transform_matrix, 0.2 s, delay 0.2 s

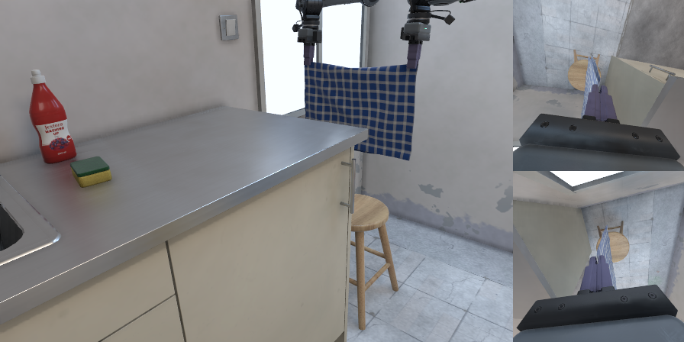R 466 -205 1044, 10 7 -99, -82 -56 -12, 3. L 225 137 1045, 9 7 -99, 81 57 12, 3. Base. Camera 923 1238 1203, -14 -92 -38, -98 17 -7
right matrix: 0.569 -0.817 0.096 0.466 -0.822 -0.565 0.067 -0.205 0.000 -0.117 -0.993 1.044; gripper: 0.003
left matrix: -0.578 0.811 0.092 0.225 0.816 0.573 0.073 0.137 0.006 0.117 -0.993 1.045; gripper: 0.003
base: 0.000 0.000 0.000

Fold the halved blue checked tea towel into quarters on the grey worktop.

right matrix: 0.568 -0.823 0.008 0.415 -0.823 -0.568 0.004 -0.241 0.001 -0.009 -1.000 1.006; gripper: 0.006
left matrix: -0.577 0.816 0.008 0.174 0.817 0.577 0.008 0.100 0.002 0.011 -1.000 1.006; gripper: 0.006
